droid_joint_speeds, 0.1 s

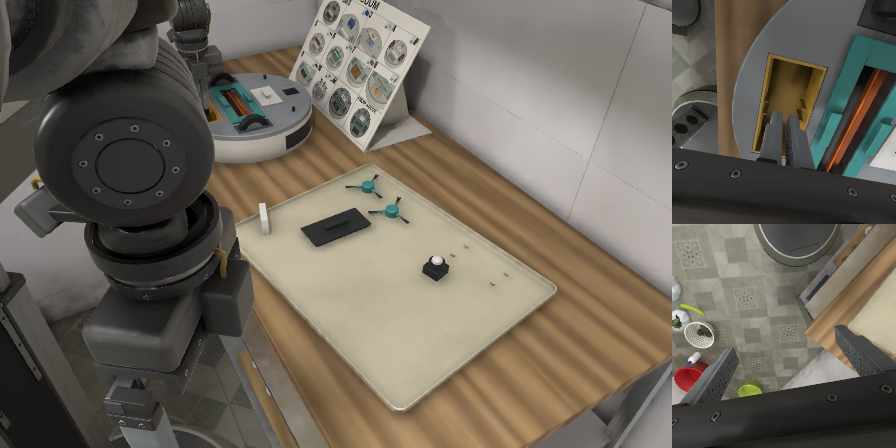R joints 108 25 -97 143 -77 10 -151, 349 -168 335, 0 0 -100, 0 100 0, 110. L joints 96 129 -131 95 -54 -7 1, 5 680 91, -1 0 -100, 82 57 0, 6. Torso joints 873. Base. Camera 478 -370 668, -12 76 -64, 99 16 0

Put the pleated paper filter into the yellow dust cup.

[-0.05, 0.01, -0.03, 0.00, -0.01, -0.06, -0.02, 0.00, -0.23, 0.06, 0.32, 0.34, -0.15, -0.02, 0.23, 0.93, 0.017, 0.000, 0.000, 0.00]
